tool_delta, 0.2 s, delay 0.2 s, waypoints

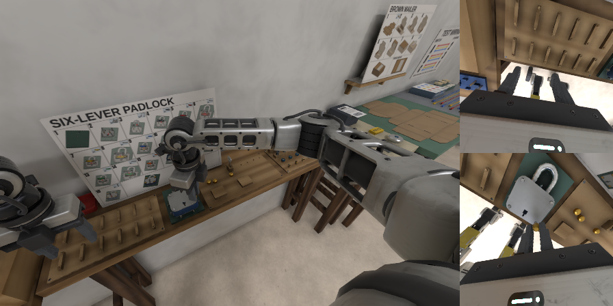R -105 416 313, 0 100 0, 24 0 97, 13. L -345 397 165, 0 100 0, 88 0 48, 61. Base. Camera 489, 0 64 77, 100 0 0

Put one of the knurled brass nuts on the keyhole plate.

R501498504500500500487 L500501499500500500500 B500500500
